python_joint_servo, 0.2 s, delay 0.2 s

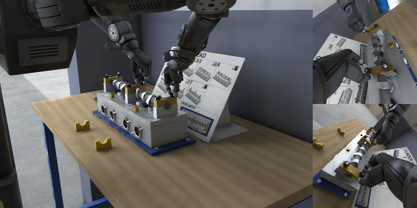R joints 101 48 -123 115 107 -31 -34, 426 -101 174, 0 -1 -100, 9 100 -1, 11, tips 12 22 105, 13 56 106, 6 36 61, -8 33 53, -18 33 48. L joints 108 48 -132 122 77 -24 13, 426 102 173, -1 1 -100, -41 91 2, 10, tips 13 -23 105, 13 -55 105, 5 -36 60, -8 -34 54, -18 -33 48. Torso joints 832. Base. Camera -124 -907 442, 50 82 -30, 85 -53 -3
right.servo_j([1.762, 0.843, -2.144, 2.011, 1.868, -0.548, -0.588])
right.gripper.move(0.011)
right.move_thumb(0.012, 0.022, 0.105)
right.move_index(0.013, 0.056, 0.106)
right.move_middle(0.006, 0.036, 0.061)
right.move_ring(-0.008, 0.033, 0.053)
right.move_little(-0.018, 0.033, 0.048)
left.servo_j([1.881, 0.830, -2.300, 2.130, 1.336, -0.416, 0.218])
left.gripper.move(0.010)
left.move_thumb(0.013, -0.023, 0.105)
left.move_index(0.013, -0.055, 0.105)
left.move_middle(0.005, -0.036, 0.060)
left.move_ring(-0.008, -0.034, 0.054)
left.move_little(-0.018, -0.033, 0.048)
torso.move(0.832)
base.move(0.000, 0.000, 0.000)

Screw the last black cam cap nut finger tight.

right.servo_j([1.573, 0.729, -1.889, 1.739, 2.192, -1.067, -1.429])
right.move_index(0.014, 0.056, 0.106)
right.move_middle(0.006, 0.036, 0.062)
right.move_ring(-0.008, 0.033, 0.055)
right.move_little(-0.018, 0.033, 0.050)
left.servo_j([1.591, 0.838, -1.979, 2.319, 0.639, -1.105, 1.426])
left.move_middle(0.005, -0.036, 0.062)
left.move_ring(-0.008, -0.034, 0.055)
left.move_little(-0.017, -0.033, 0.050)
